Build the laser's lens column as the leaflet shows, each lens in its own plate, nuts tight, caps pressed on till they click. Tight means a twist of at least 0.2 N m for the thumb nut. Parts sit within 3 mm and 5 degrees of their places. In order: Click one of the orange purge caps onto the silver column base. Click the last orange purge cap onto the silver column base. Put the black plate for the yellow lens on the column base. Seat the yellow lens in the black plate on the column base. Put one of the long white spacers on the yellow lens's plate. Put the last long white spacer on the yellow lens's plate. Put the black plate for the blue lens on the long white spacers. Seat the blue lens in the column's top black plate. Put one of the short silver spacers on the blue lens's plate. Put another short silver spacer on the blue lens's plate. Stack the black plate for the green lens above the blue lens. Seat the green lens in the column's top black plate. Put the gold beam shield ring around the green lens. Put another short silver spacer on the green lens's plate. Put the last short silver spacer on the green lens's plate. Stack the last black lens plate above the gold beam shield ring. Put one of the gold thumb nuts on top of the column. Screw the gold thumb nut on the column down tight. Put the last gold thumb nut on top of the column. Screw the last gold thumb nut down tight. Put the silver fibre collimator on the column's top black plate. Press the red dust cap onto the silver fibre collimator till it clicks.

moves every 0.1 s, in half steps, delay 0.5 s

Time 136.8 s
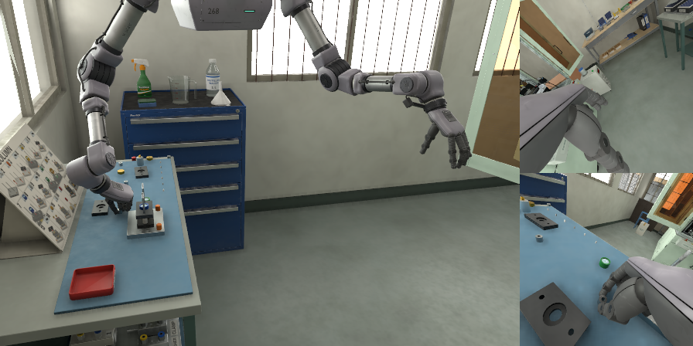C524 R389669547484597520586503552000t514536624i521558625m505544568r489540560l473538555e374561574 L635607531500600500450500587096t515512623i526395624m505394625r484394622l460398603e567564609

R527404457503510493500t501507498i499493498l500501499
R540410447505510492500t501509497i499492497
R556418439503510493500t501510497i499491497m500500499r500501499l500501499
R564426441502510499500t502511496i499489496l500501499
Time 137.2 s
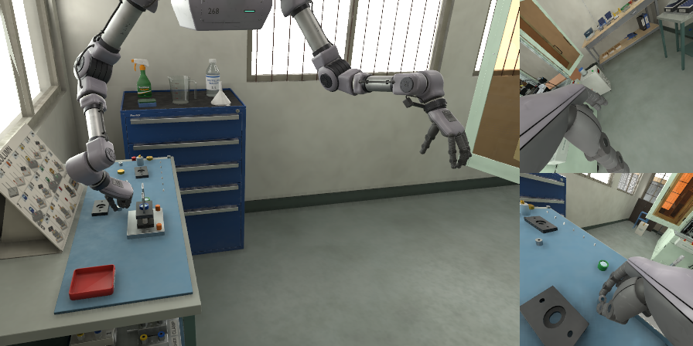C524 R390660545485597521587502549002t515535624i521559625m505544565r488542558l473538553e369557574 L635607531500600500450500587096t515512623i526395624m505394625r484394622l460398603e567564609

R574432444499510503500t503512496i499488496r500501499l500501499
R578438444499510506500t503513496i499487495m500500499
R569470452499510506500t503513496
R557502462500508504500t503511497i499489496l500500499
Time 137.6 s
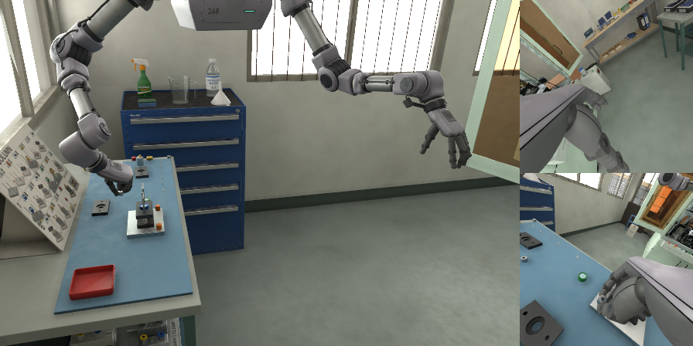C524 R398643536490597523590499544001t515535624i521559625m505545564r488542557l472539552e358545566 L635607531500600500450500587096t515512623i526395624m505394625r484394622l460398603e567564609

R532516480499506503500t502507498i499493498
R510514494t502505498i499495498m500500501l500499500
R497508499r500499501l500500501
Rt502506499m500500502
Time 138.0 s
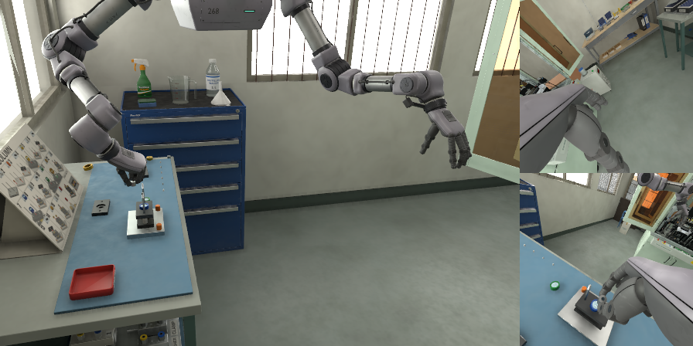C524 R414632524488597523593503537001t514536624i521558625m505545563r488543556l472540551e360546561 L635607531500600500450500587096t515512623i526395624m505394625r484394622l460398603e567564609

Rt502506499l500500501
hold
hold
hold
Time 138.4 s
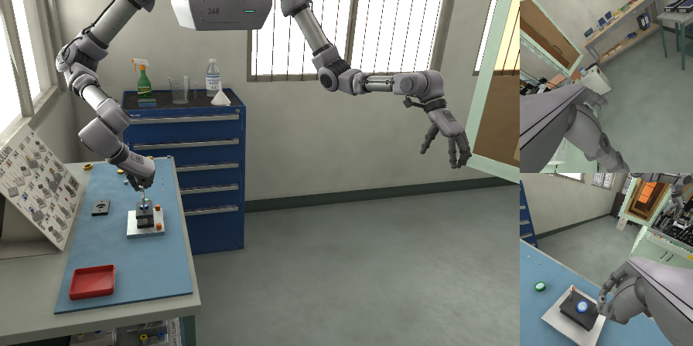C524 R417634522488596523594504535002t515535624i521559625m505545564r488543556l472540551e365553562 L635607531500600500450500587096t515512623i526395624m505394625r484394622l460398603e567564609

R500504500
R502506499
R502508499
R500508500
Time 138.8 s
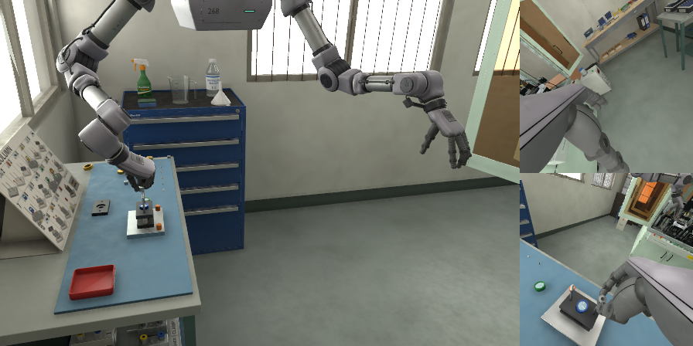C524 R417634522488596523593504535002t515535624i521559625m505545565r488542557l472540552e365553562 L635607531500600500450500587096t515512623i526395624m505394625r484394622l460398603e567564609

R500510500
R500510500
R500506500
hold
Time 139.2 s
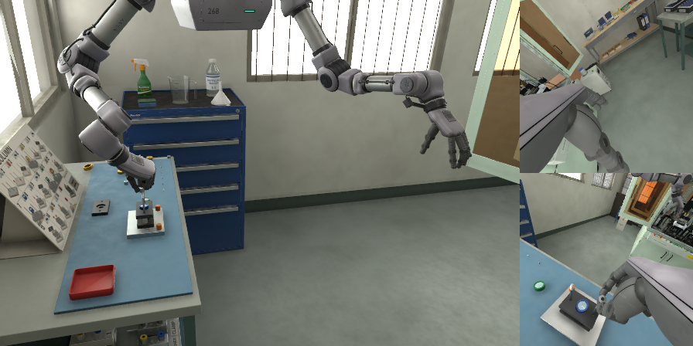C524 R417636522488596523593503535002t515535624i521559625m505545565r488542557l472540552e367554563 L635607531500600500450500587096t515512623i526395624m505394625r484394622l460398603e567564609

R500500500
hold
R500504500
R500520500
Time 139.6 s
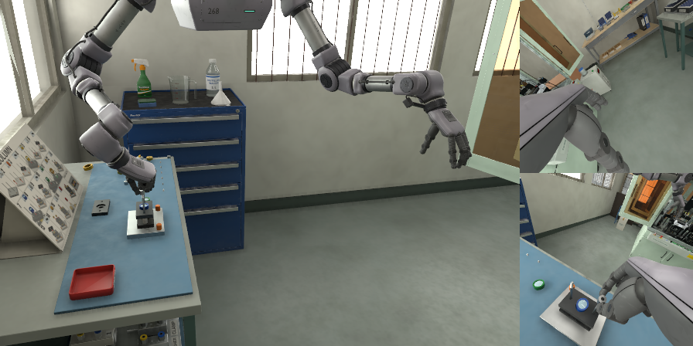C524 R417637522488596523593503535002t515535624i521559625m505545565r488542557l472540552e368556563 L635607531500600500450500587096t515512623i526395624m505394625r484394622l460398603e567564609

R500540500
R500552500
R500552500
R500550500t500507498i499492498
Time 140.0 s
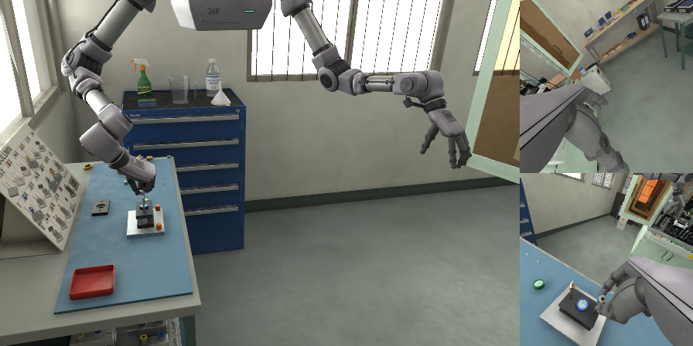C524 R417638522488596523593504535002t515535624i521559625m505545565r488542557l472540552e368556563 L635607531500600500450500587096t515512623i526395624m505394625r484394622l460398603e567564609

R500542500t500508497m500500499
R500526500500500500500t501510497i499490497r500501499l500500499
Ri499490496m500500498
Rt503510497
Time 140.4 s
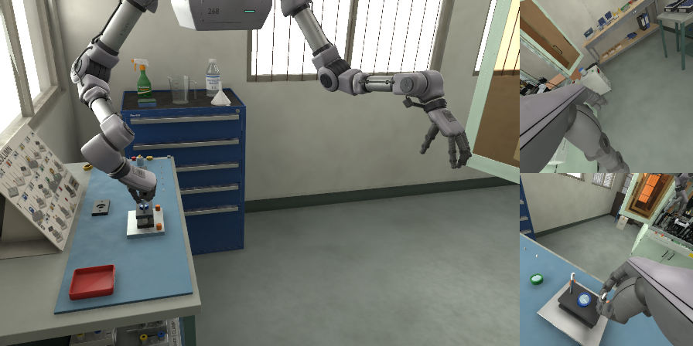C524 R417649522488596524594503535002t515535624i522559625m505545565r488542557l472540552e376562565 L635607531500600500450500587096t515512623i526395624m505394625r484394622l460398603e567564609

Ri499489496
Rt502508498i499492498
Rt501503499i500497499
Rt500499500i500501500
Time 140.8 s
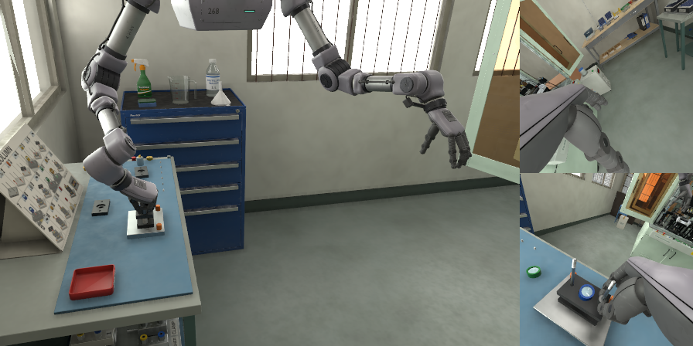C524 R417653522488596524594503535001t514536624i521559625m505545564r488543556l472540551e381565564 L635607531500600500450500587096t515512623i526395624m505394625r484394622l460398603e567564609

hold
Rt500499500i500501500
Rt500499500
Rt500497500i500503500
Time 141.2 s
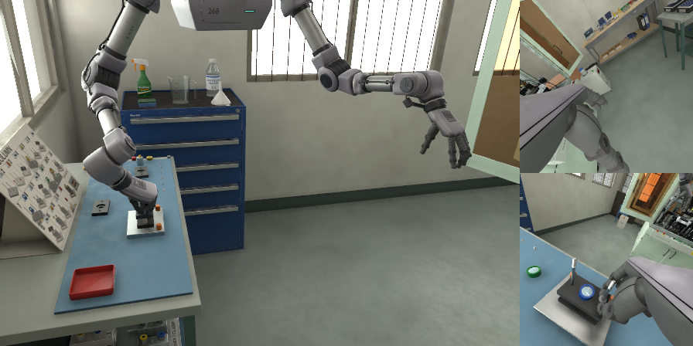C524 R417653522488596523593503535002t514535624i521559626m505545563r488543556l472540551e381565564 L635607531500600500450500587096t515512623i526395624m505394625r484394622l460398603e567564609

Rt500492500i500506500m500499504r500499503l500499502
Rt501492500i501506500m500499507r500499505l500499504
Rm500499508r500499505l500499504
Rt501498500m500500506r500499505l500499505
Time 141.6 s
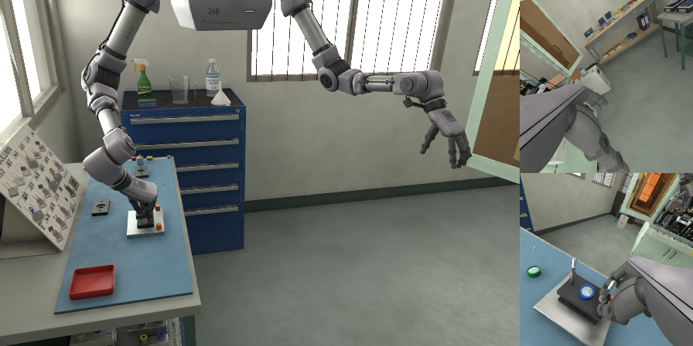C524 R417653522488596523593503535004t514534624i522561626m505545563r488543556l472540551e381565564 L635607531500600500450500587096t515512623i526395624m505394625r484394622l460398603e567564609

Rm500500504r500499504l500499504
R500494500m500500503r500498504l500499504
R500466500
R497434499
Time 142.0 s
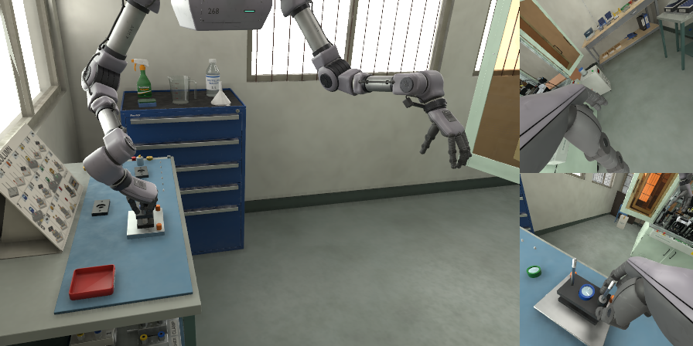C524 R417653522488596524593503535015t515526624i522567626m505543570r488542561l473539555e381565564 L635607531500600500450500587096t515512623i526395624m505394625r484394622l460398603e567564609

R497412499
R500406500
R500410500
R500428500
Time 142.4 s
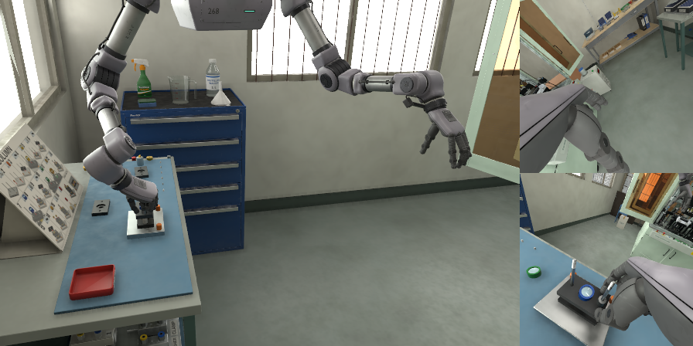C524 R417648522488596523594503535015t515526624i522567626m505543574r489540566l473537559e378564565 L635607531500600500450500587096t515512623i526395624m505394625r484394622l460398603e567564609

R501456502
R501486502
hold
hold
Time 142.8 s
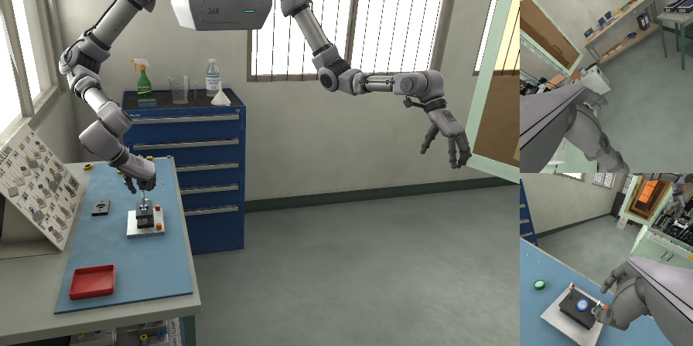C524 R417630522487597523593504535015t515526624i522567626m505543574r489540566l473537559e363551561 L635607531500600500450500587096t515512623i526395624m505394625r484394622l460398603e567564609

B500500499
B498504492
B495510479
R501500502 B491518464
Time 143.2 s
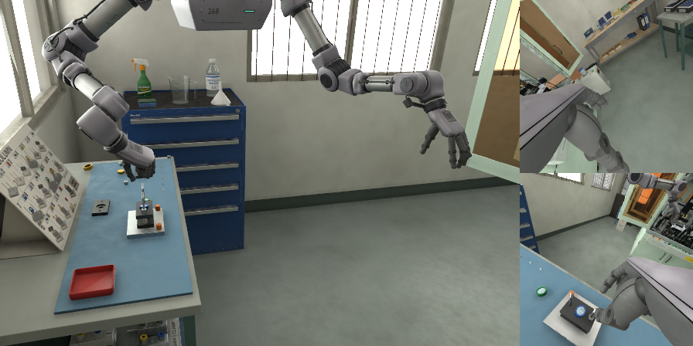C524 R417626522488596523593503535015t515526624i522567626m505543574r489540566l473537559e359545558 L635607531500600500450500587096t515512623i526395624m505394625r484394622l460398603e567564609

B488524451
B486530440
B484534431
B484536427
B484536427
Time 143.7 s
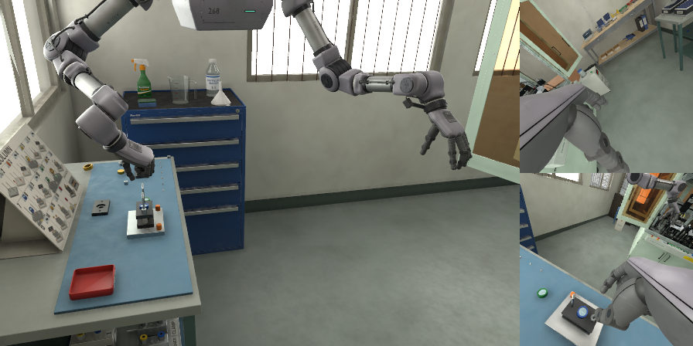C524 R414626528489596524595503530015t515526624i522567626m505543574r489540566l473537559e359545568 L633607525500600500455500589096t515512623i526395624m505394625r484394622l460398603e569564607

B484535428
B485533432
B487529441
B489523453
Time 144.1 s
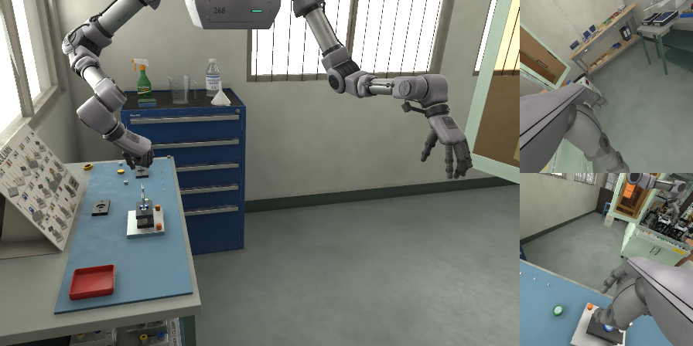C524 R410626553494596526599503511015t515526624i522567626m505543574r489540566l473537559e362545602 L623607507500600500473500596096t515512623i526395624m505394625r484394622l460398603e577564600

B492516467
B496509482
hold
hold
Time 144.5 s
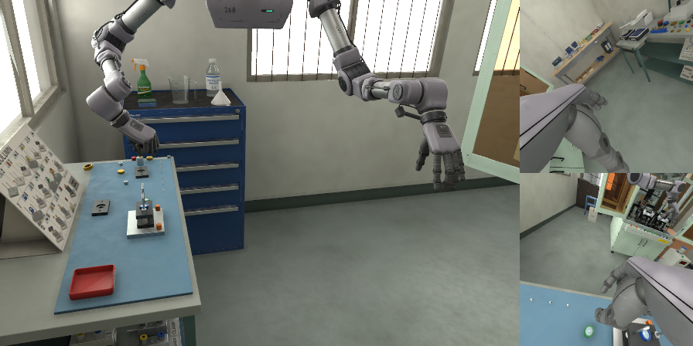C524 R410626577499596526600503491015t515526624i522567626m505543574r489540566l473537559e373545635 L610607491500600500493500600096t515512623i526395624m505394625r484394622l460398603e583564591

hold
hold
hold
hold
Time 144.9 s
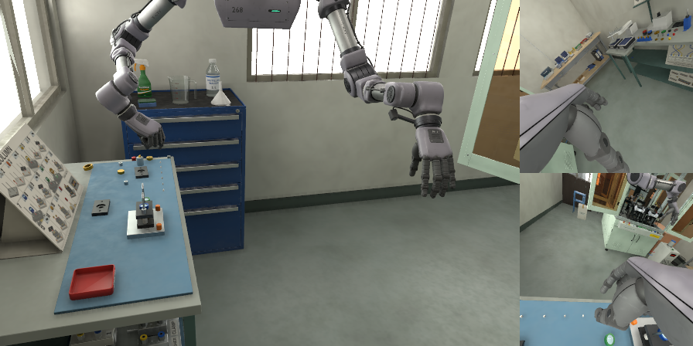C524 R411626586501596526599503485015t515526624i522567626m505543574r489540566l473537559e378545646 L605607486500600500499500600096t515512623i526395624m505394625r484394622l460398603e585564588

R497486521503496501500t500499500i500502500
R495478545504492500500
R491500572506490501500
R491530591506490501500
R490546601504490500500
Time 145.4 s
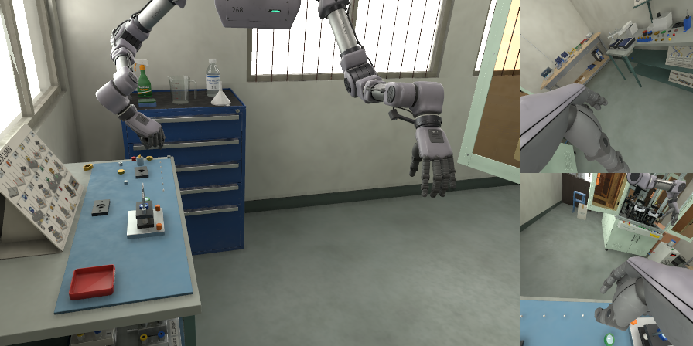C524 R411626585501596526599503485015t515526624i522567626m505543574r489540566l473537559e378545645 L605607486500600500499500600096t515512623i526395624m505394625r484394622l460398603e585564588

R488546602504490500500
R488546597506490501500
R490548601506490501500
R490548601506490501500
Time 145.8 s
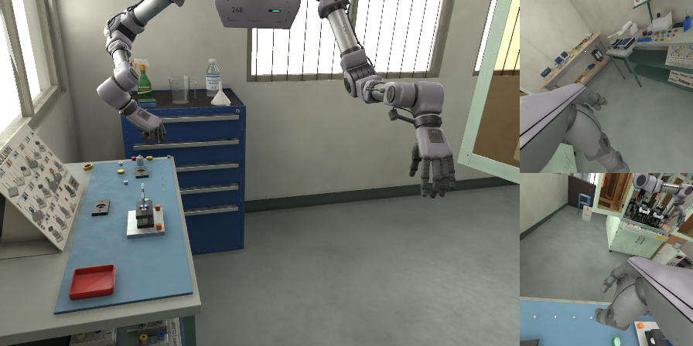C524 R409625596499596529599504491016t515525624i522569626m505543574r489540566l473537559e373536650 L605607486500600500499500600096t515512623i526395624m505394625r484394622l460398603e585564588

R489544596506490501500
R491546598507488503500
R490548601507488503500
R489548599505488504500
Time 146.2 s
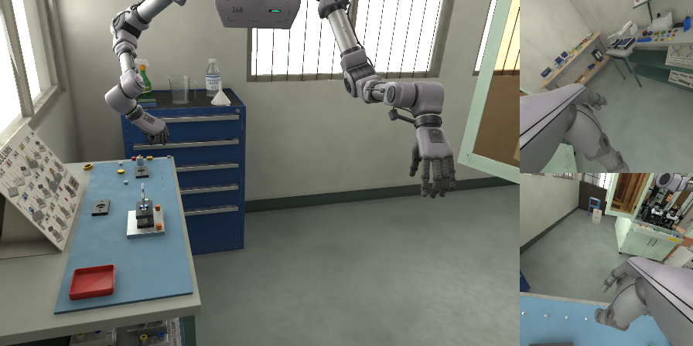C524 R407635618496595532600505498017t515525624i522569626m505543574r489540566l473537559e378536660 L605607486500600500499500600096t515512623i526395624m505394625r484394622l460398603e585564588

R488544597504488502500
R490546601506488501500
R491546595507490503500
R492542585505490504500
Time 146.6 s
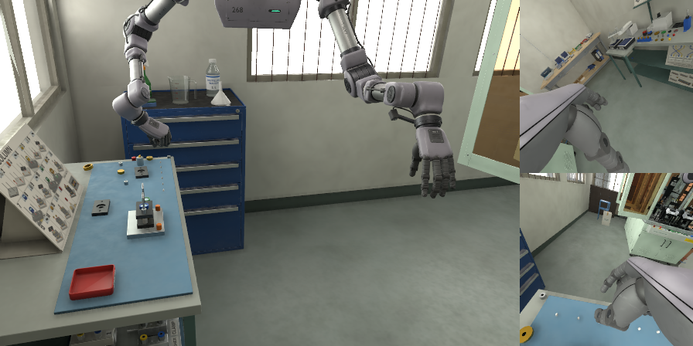C524 R404645639493593536600505506017t515525624i522569626m505543574r489540566l473537559e387539670 L605607486500600500499500600096t515512623i526395624m505394625r484394622l460398603e585564588

R493532568504492502500
R495518541503494501500
R498506515
hold
